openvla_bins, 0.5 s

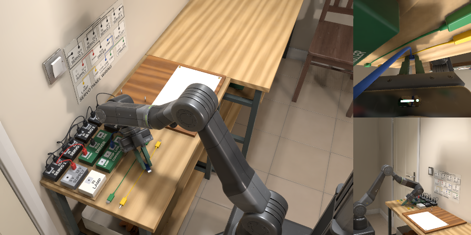R -108 167 1256, 38 92 11, 85 -39 36, 14. Base. Camera 1045, 1 -69 -72

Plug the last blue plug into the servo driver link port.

127 97 100 149 94 149 0 128 128 128
